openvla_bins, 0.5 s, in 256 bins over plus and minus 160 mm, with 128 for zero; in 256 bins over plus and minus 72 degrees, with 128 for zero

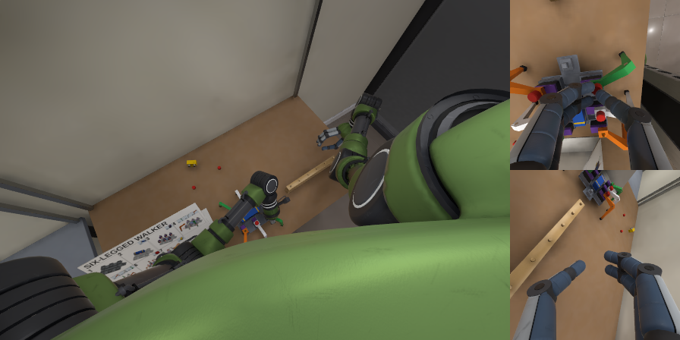R 308 -114 934, -77 45 46, -64 -51 -58, 27, tips 0 -22 146, 12 21 147, -12 22 147. L 57 189 891, 1 37 93, 35 87 -35, 1, tips 0 9 145, 12 -9 147, -12 -9 147. Base. Camera 1006, 0 -38 -93

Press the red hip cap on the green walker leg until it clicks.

128 128 128 128 128 128 55 128 128 128 128 128 128 128 128 128 128 131 136 128 128 128 0 128 113 120 128 140 122 128 140 122 128 128 128
